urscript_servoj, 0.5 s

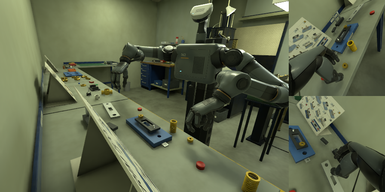R joints 59 81 -58 128 61 -60 53, 564 -177 1037, 1 1 -100, 96 27 1, 32, tips 17 22 124, 26 71 125, 6 71 124, -13 40 67. L joints 0 58 -4 130 63 -71 -2, 484 261 937, -1 1 -100, -78 63 1, 40, tips 17 -18 123, 26 -75 124, 6 -75 125, -13 -40 67. Torso joints 660. Base. Camera 998 480 1232, -65 -69 -31, -73 68 2
servoj([1.0284, 1.4220, -1.0148, 2.2384, 1.0687, -1.0539, 0.9331]) # right
rq_move(170) # right
set_thumb([0.017, 0.022, 0.124]) # right
set_index([0.026, 0.071, 0.125]) # right
set_middle([0.006, 0.071, 0.124]) # right
set_ring([-0.013, 0.040, 0.067]) # right
servoj([-0.0070, 1.0117, -0.0720, 2.2729, 1.1046, -1.2311, -0.0378]) # left
rq_move(149) # left
set_thumb([0.017, -0.018, 0.123]) # left
set_index([0.026, -0.075, 0.124]) # left
set_middle([0.006, -0.075, 0.125]) # left
set_ring([-0.013, -0.040, 0.067]) # left
set_torso([0.660])
set_base([0.000, 0.000, 0.0000])

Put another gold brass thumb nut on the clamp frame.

servoj([1.0285, 1.4222, -1.0146, 2.2395, 1.0684, -1.0544, 0.9340]) # right
rq_move(171) # right
set_index([0.025, 0.071, 0.125]) # right
servoj([0.0179, 0.9629, -0.1990, 2.2274, 0.9951, -1.1709, -0.0250]) # left
rq_move(148) # left
set_ring([-0.013, -0.040, 0.066]) # left
set_base([0.000, 0.000, 0.0003])
